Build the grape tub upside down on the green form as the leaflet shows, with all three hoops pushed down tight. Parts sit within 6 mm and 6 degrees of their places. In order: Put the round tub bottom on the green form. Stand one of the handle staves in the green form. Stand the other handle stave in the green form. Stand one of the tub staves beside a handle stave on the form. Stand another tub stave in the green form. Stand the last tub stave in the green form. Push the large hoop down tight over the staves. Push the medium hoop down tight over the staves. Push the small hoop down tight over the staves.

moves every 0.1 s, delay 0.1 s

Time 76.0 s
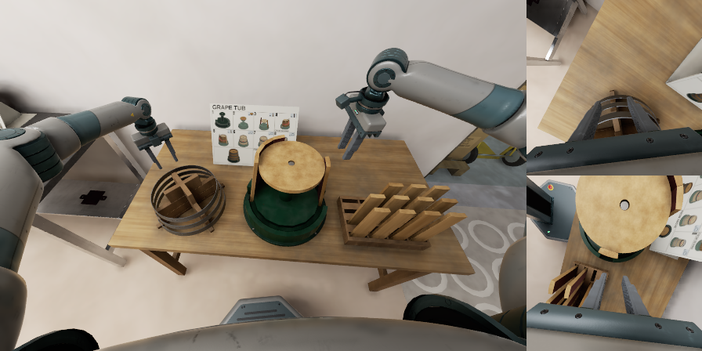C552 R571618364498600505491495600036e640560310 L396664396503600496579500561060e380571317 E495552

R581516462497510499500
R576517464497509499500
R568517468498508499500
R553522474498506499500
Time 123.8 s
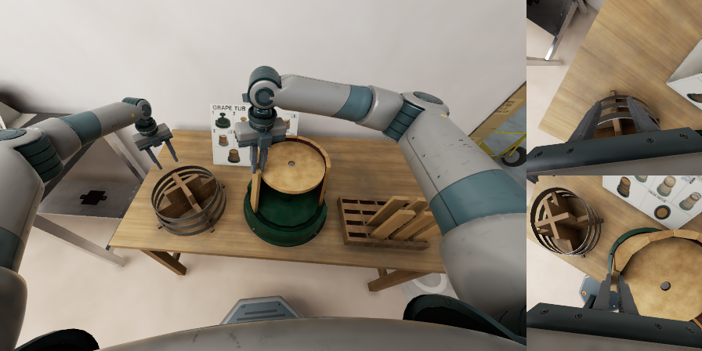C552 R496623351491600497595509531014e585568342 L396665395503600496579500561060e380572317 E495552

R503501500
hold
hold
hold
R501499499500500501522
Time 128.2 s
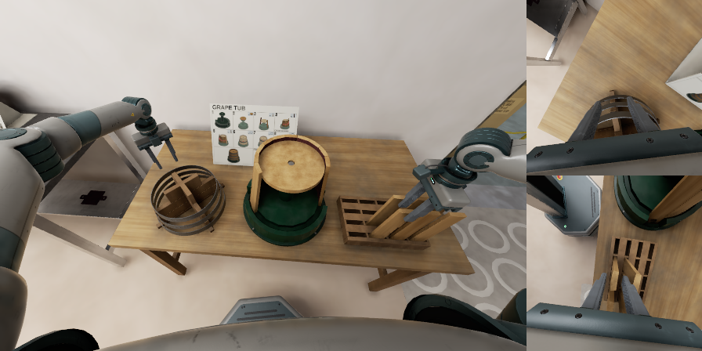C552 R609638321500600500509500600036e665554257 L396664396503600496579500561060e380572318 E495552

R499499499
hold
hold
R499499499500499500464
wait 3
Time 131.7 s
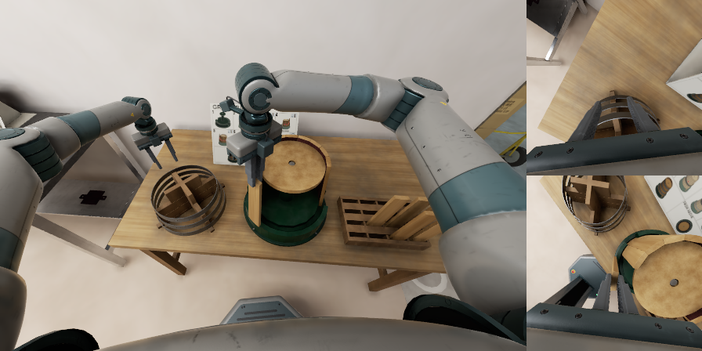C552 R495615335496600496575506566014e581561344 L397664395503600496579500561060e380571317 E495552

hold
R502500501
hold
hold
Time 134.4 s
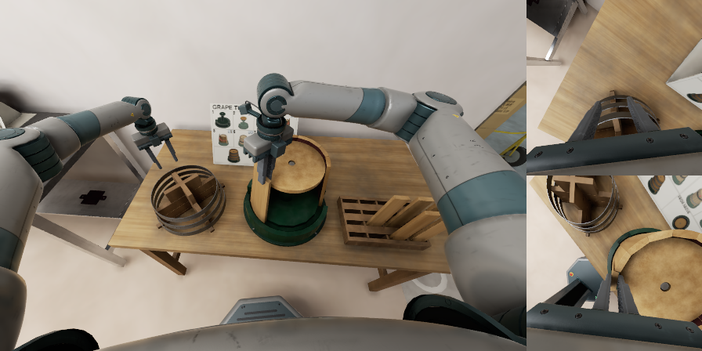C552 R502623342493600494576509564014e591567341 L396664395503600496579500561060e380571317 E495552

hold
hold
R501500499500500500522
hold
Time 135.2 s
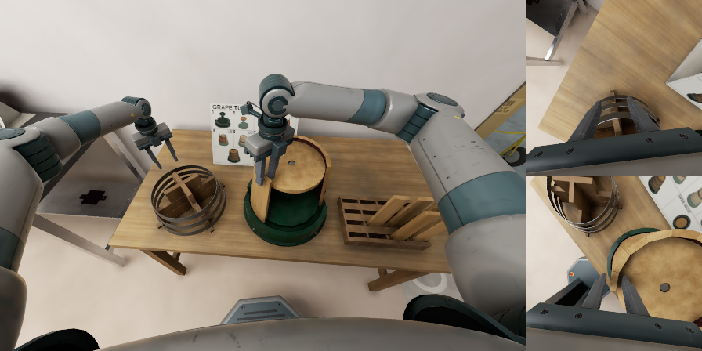C552 R502624342492600494576510564036e591568340 L396664395503600496579500561060e380571317 E495552

R509474500500499501500
R520475497501497500500
R538482493501494500500
R557490489502491500500
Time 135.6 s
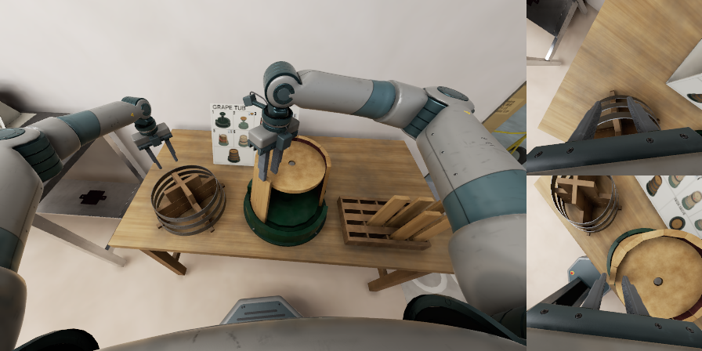C552 R506617342492600494575510566036e594564340 L397664395504600496579500561060e380571317 E495552

R572496486502488500500
R581499484502486499500
R585500483502485499500e574494455
R587501482501484498500
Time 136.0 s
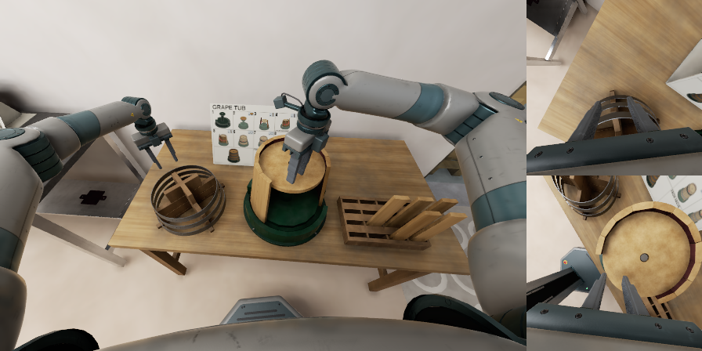C552 R527615338493600496566508575036e612563332 L396664395503600496579500561060e380571317 E495552

R588503482501484498500
R589506482501484498500
R589508482502484498500
R589510482502484498500
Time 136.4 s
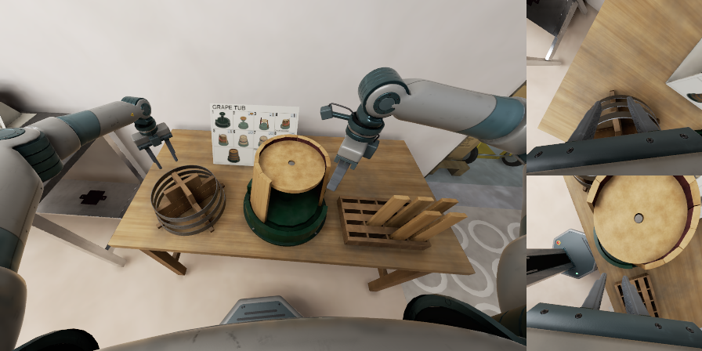C552 R555617333495600496551506586036e636561313 L396664396503600496579500561060e380571317 E495552

R588511482502484498500
R586511482502484498500
R586511482502484498500
R586511482502485498500
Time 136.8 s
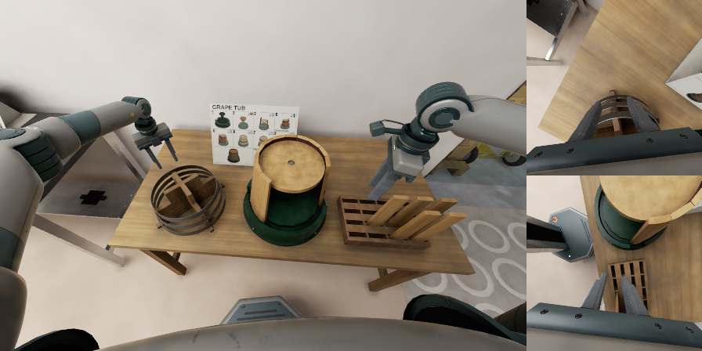C552 R583620328496600498536503593036e655559287 L396664396503600496579500561060e380571317 E495552

R587511482501485498500
R585510482501485498500
R579511484502486498500
R570513486502487498500
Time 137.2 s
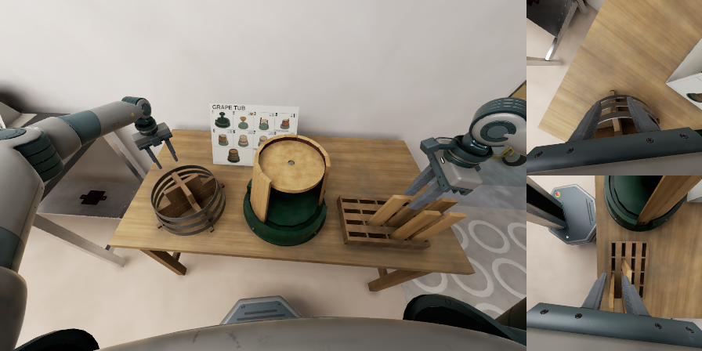C552 R610624322498600499520502598036e664553260 L396664396503600496579500561060e380572318 E495552

R554519488501490498500
R536526492501493498500
R520530495
R509528497
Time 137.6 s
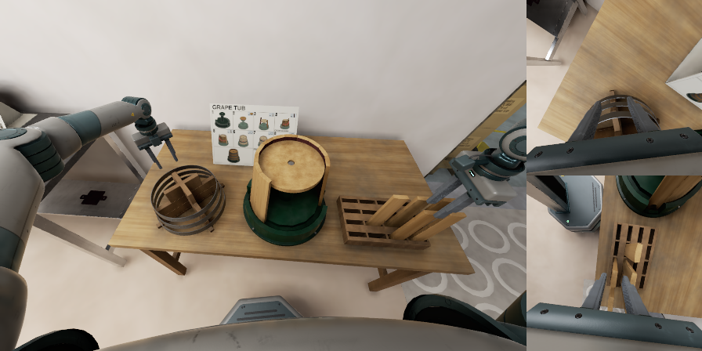C552 R627631319499600500509500600036e666548246 L396664396503600496579500561060e380572318 E495552

R503520498
R500511498
hold
hold
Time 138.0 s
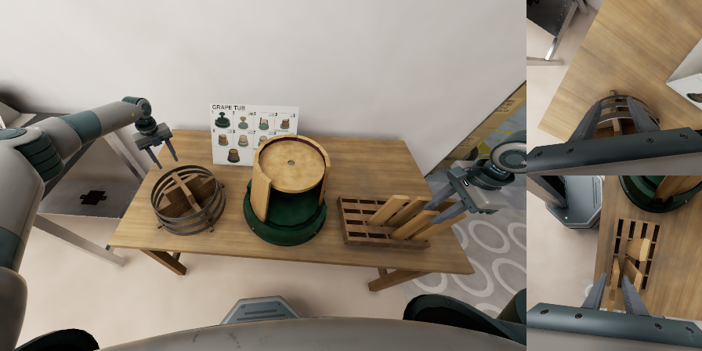C552 R628638319500600500508500600036e666549245 L396664396503600496579500561060e380572318 E495552

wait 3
R498499499
R497498499
hold
hold
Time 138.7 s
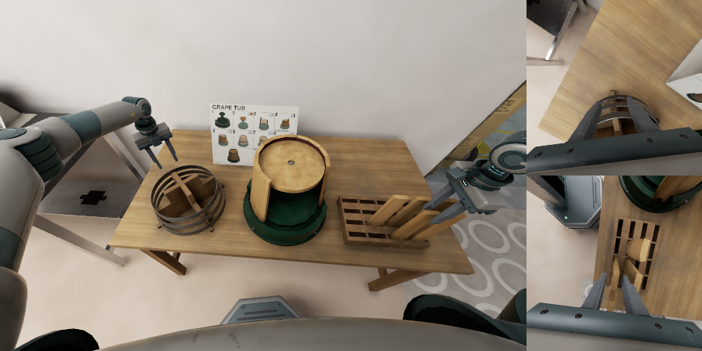C552 R628638319500600500508500600036e666549245 L396664396503600496579500561060e380572318 E495552

hold
R499499499500500500464
hold
hold
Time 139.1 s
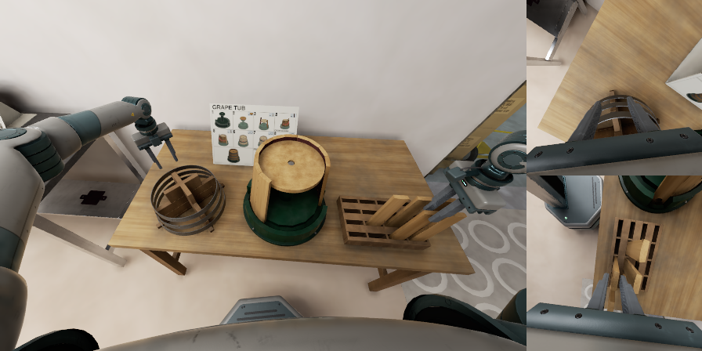C552 R628638319500600500508500600014e666549246 L396664396503600496579500561060e380572318 E495552

hold
R499498499
R499487500
R499472500
R498459500
R494452499
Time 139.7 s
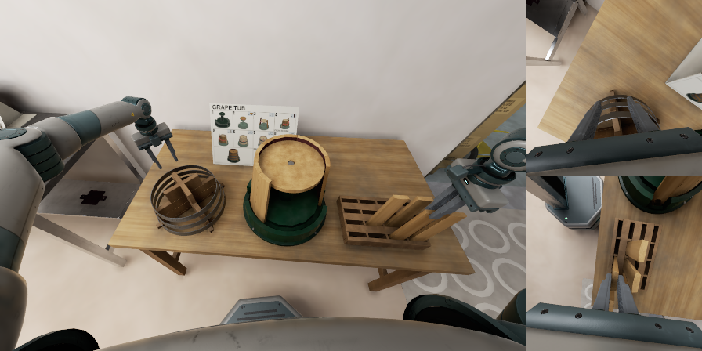C552 R628635319500600500508500600014e666548245 L396664396503600496579500561060e380572318 E495552

R482458498
R467468498
R449478498
R435483498
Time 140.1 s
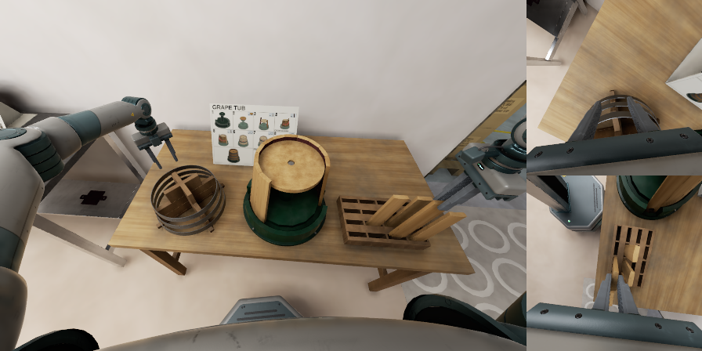C552 R623622319500600500508500600014e666548246 L396664396503600496579500561060e380572318 E495552

R424486497500501500500e491517561
R416488496499503500500e485517573 Le503500502
R411491494499506501500
R408493493498508501500
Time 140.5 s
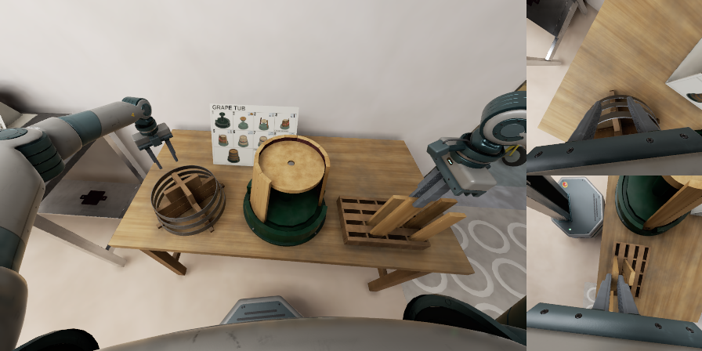C552 R601618319501600500510500600014e664553262 L396664396503600496579500561060e380572318 E495552

R406493492498509500500
R405493492497510500500
R405493492498510500500
R405493491498510500500
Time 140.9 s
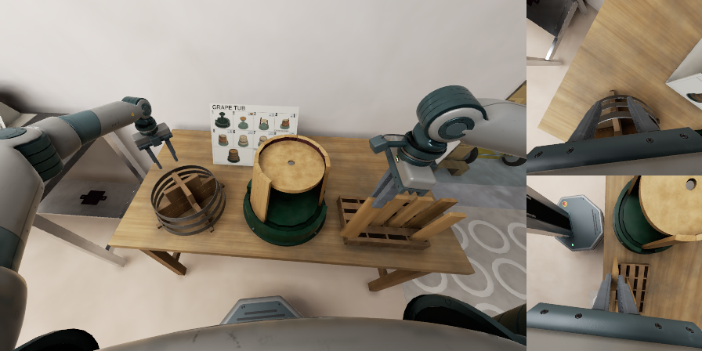C552 R572616317501600498519502598014e651558293 L396664396503600496579500561060e380571318 E495552

R405494490498510500500e409505591
R405494490498510500500
R406494493498510501500
R409495496499510502500
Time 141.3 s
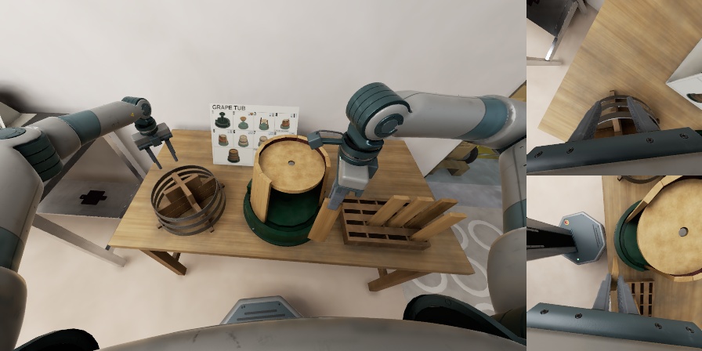C552 R542614315501600496529504595014e624561324 L396664396503600496579500561060e380571317 E495552

R418497502499510502500
R430498509500509502500
R450501520500508502500
R468505530501506502500
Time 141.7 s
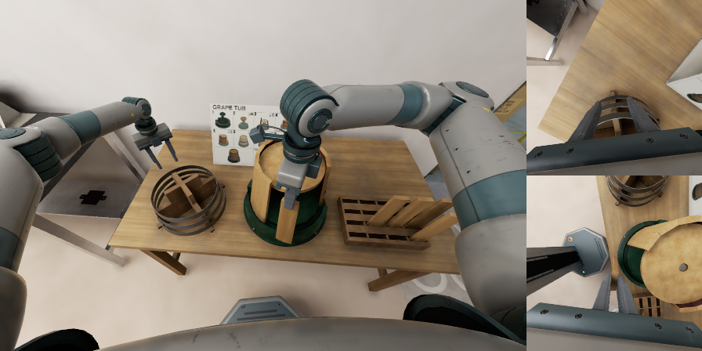C552 R515613316500600494539505592014e596561340 L397664396503600496579500561060e380571317 E495552

R485507533501505502500
R497507530
R502505521
hold
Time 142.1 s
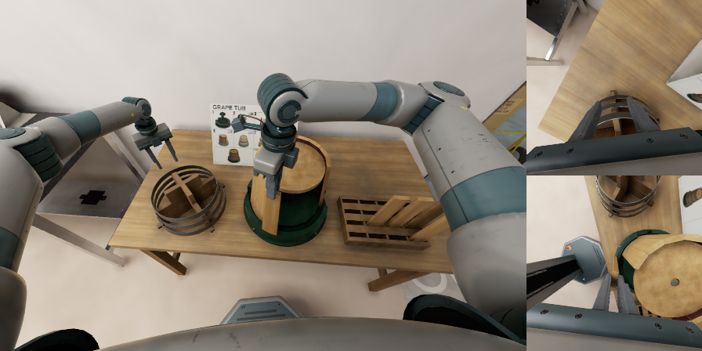C552 R507615325498600494545506589014e591562341 L397664395503600496579500561060e380571317 E495552

hold
R501499500500501500500
hold
hold
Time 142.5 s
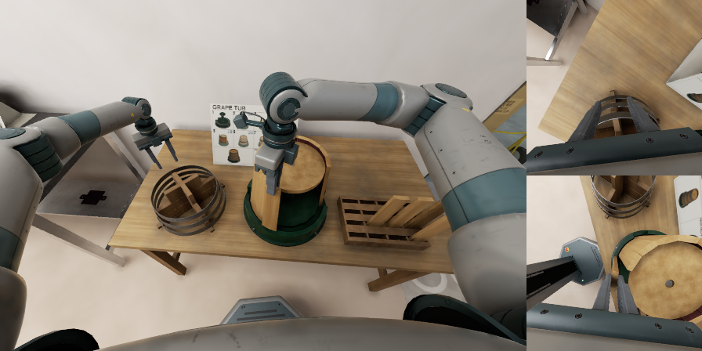C552 R507616328498600495545506589014e592563341 L396664396503600496579500561060e380571317 E495552

hold
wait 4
R503499499
hold
hold
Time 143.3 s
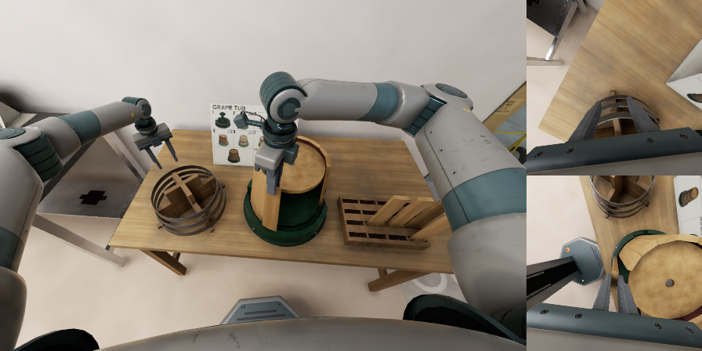C552 R508616328498600495546506589014e592563341 L396664396503600496579500561060e380571317 E495552

hold
hold
R504500503500500501500
R507501507
R509504509500500502500
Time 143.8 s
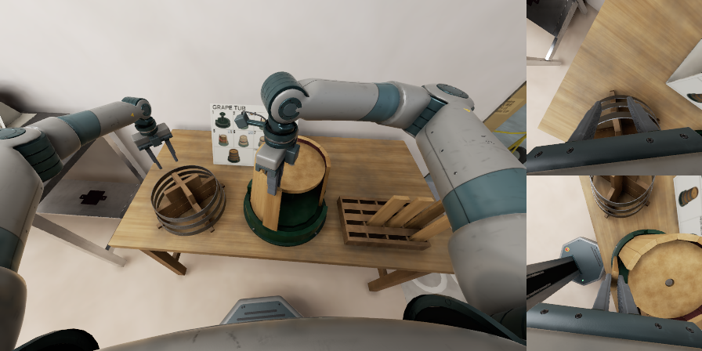C552 R508616328498600495546506589014e593563341 L396664396503600496579500561060e380571317 E495552

R509506509
R507510508
R505512507499500501500
R503513506498500501500
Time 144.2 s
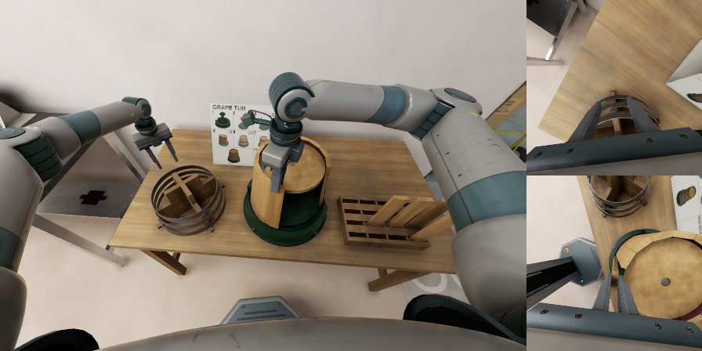C552 R511618331496600495546507589014e597565339 L396664396503600496579500561060e380571317 E495552

R502512506498500501500
R502509506498500501500
R502506505498500501500
hold
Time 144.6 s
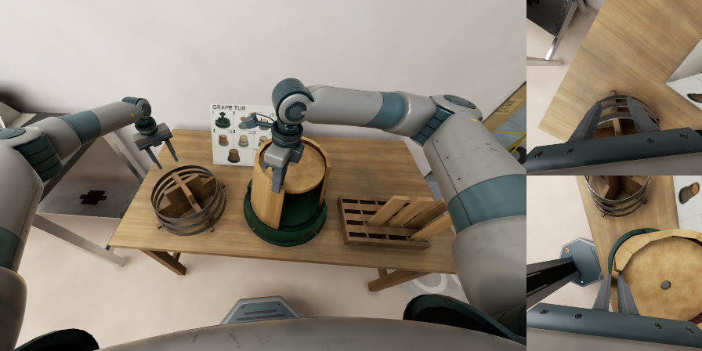C552 R511622334495600492545509589014e598568338 L396664396503600496579500561060e380571317 E495552

R501501501
hold
hold
hold
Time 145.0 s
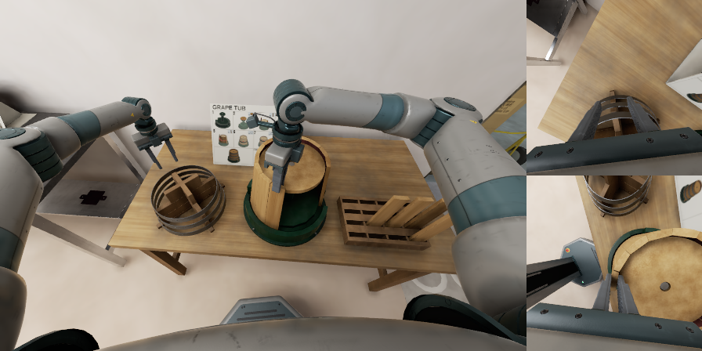C552 R511623335495599491545511588014e599568337 L396664396503600496579500561060e380571317 E495552

R500499499500500500522
hold
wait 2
R501497499
R502487500
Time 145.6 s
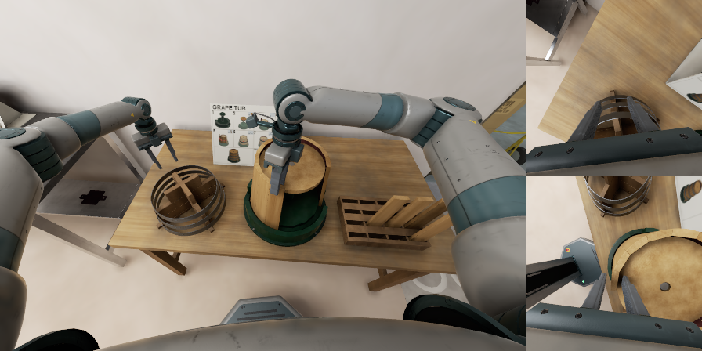C552 R511623335495599491545511588036e599568338 L396664396503600496579500561060e380571317 E495552

R506476501
R517474500501499500500
R531479497501497500500
R552488493501496500500
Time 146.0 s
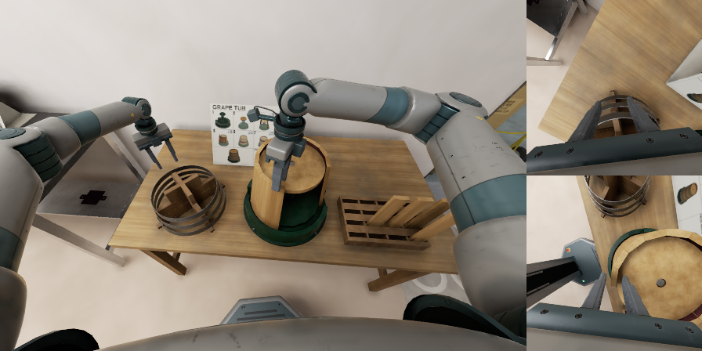C552 R513618335495599491545510589036e600565337 L396664395503600496579500561060e380571317 E495552

R570496489501494500500
R583500487502493500500
R590503486502493499500
R593504486502493499500
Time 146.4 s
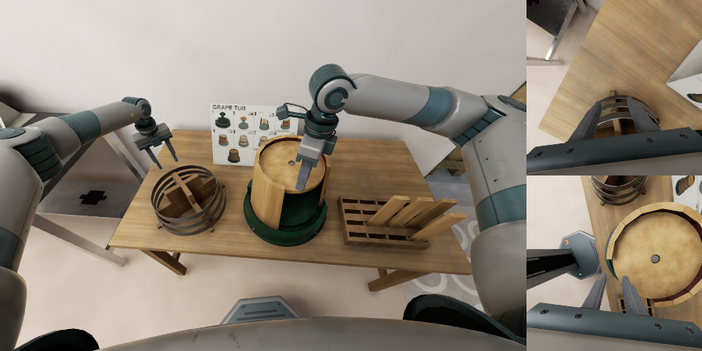C552 R532616333495600492540509591036e618563328 L396664395504600496579500561060e380571317 E495552

R593506486502492499500
R593507486502492499500e570490419
R592508487502492498500
R592509487502492498500
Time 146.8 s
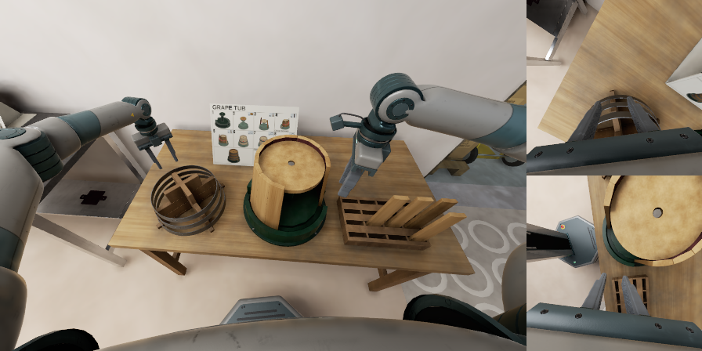C552 R561618329495600495532507594036e643562305 L396664396503600496579500561060e380571317 E495552

R592509487502493498500
R593509487502493498500
R593508488502492498500
R592509487502492498500
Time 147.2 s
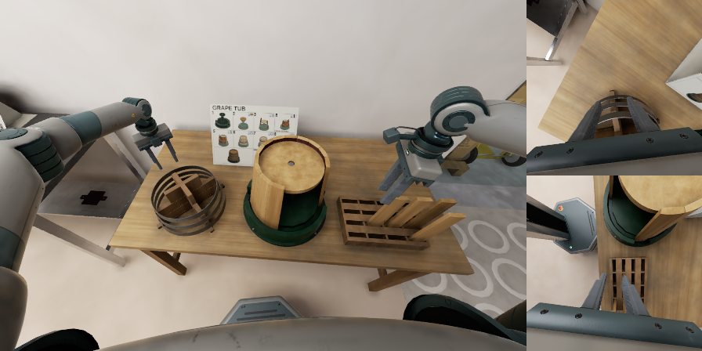C552 R590621325497600496525504597036e660558276 L396665396503600496579500561060e380572318 E495552

R591509487502492498500
R590509487502492498500e511481434
R588510487502493498500e506484443
R580511488502493498500e503488453
